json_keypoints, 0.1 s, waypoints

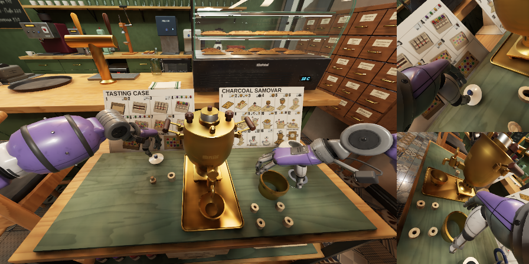R 410 -303 101, 0 0 -100, 57 82 0, 96, tips 15 -12 123, 21 105 124, 4 106 126, -13 107 121. L 621 121 76, 0 0 -100, -89 46 0, 31, tips 15 -24 124, 23 -70 125, 6 -69 125, -10 -40 66. Base. Head -8 37. Camera 195 -12 479, 79 -11 -60, -14 -99 0
{"right": {"points": [410.3, -302.9, 220.8, 377.0, -350.2, 100.7, 443.5, -255.2, 100.8], "thumb": [14.9, -12.3, 122.9], "index": [21.1, 105.4, 124.3], "middle": [3.8, 106.4, 125.5], "ring": [-12.8, 106.6, 121.2]}, "left": {"points": [621.5, 120.9, 196.2, 598.9, 133.2, 76.2, 644.0, 109.6, 76.1], "thumb": [15.0, -24.0, 124.3], "index": [23.5, -70.3, 124.9], "middle": [6.1, -69.4, 124.9], "ring": [-10.3, -40.2, 65.7]}, "base": [0.0, 0.0, 0.000], "head": [-0.139, 0.647]}

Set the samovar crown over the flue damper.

{"right": {"points": [410.4, -303.0, 197.8, 376.9, -350.2, 77.7, 443.5, -255.2, 77.9], "thumb": [14.9, -12.4, 122.9], "index": [21.0, 105.2, 124.3], "middle": [3.7, 106.6, 125.5], "ring": [-12.8, 106.4, 121.6]}, "left": {"points": [622.3, 121.5, 196.6, 599.5, 133.9, 76.7, 644.3, 110.2, 76.5], "thumb": [15.0, -24.4, 124.3], "middle": [6.1, -69.7, 124.8], "ring": [-10.3, -40.2, 65.3]}, "base": [0.2, 0.2, 0.000], "head": [-0.137, 0.644]}
